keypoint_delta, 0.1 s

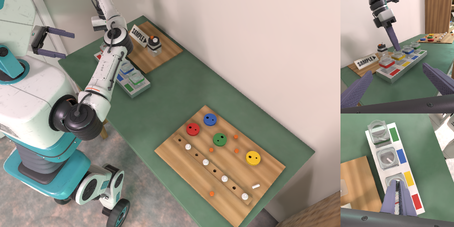R -264 885 912, 6 97 -25, -97 0 -23, 8. L -489 878 940, 97 21 -10, -10 0 -100, 128. Base. Camera 996, 0 84 54, 100 0 0

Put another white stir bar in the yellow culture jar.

R500500500515500504486500497 L500500500 B500500500
